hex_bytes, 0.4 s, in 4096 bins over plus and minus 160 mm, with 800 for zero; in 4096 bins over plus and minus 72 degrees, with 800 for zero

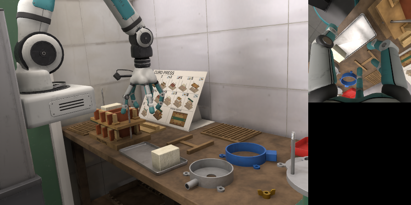R -54 230 1018, -4 100 5, 85 0 52, 104, tips 0 -90 146, 41 -13 147, 25 35 147, -28 38 147, -112 -36 129. Base. Camera 423, -2 21 98, 100 9 0

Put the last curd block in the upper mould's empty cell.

3368B7ABB8107F680D579800800800800800800800800800800800800800800800800800800
